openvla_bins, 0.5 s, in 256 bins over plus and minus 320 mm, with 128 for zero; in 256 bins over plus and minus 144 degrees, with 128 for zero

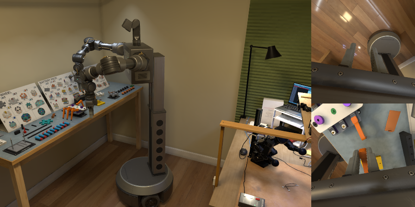R -673 -122 2267, -1 93 36, -78 -23 59, 17. L -437 81 1723, 0 93 36, -9 -36 93, 34. Base. Camera 900, 0 -93 -36

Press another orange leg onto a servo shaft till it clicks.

131 167 116 128 119 124 0 128 128 128 128 128 128 79 128 128 128
